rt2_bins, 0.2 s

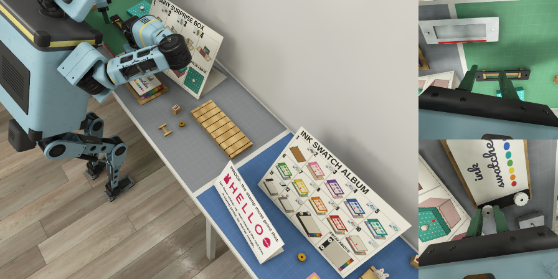R 346 -151 59, 0 0 -100, -97 26 0, 24. L 368 120 149, 0 0 -100, 40 92 0, 46. Base. Camera -216 -1158 1168, 38 38 -84, 71 -70 0

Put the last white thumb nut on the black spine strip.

0 128 128 125 128 128 128 213 128 128 128 128 128 128 149 128 128 128
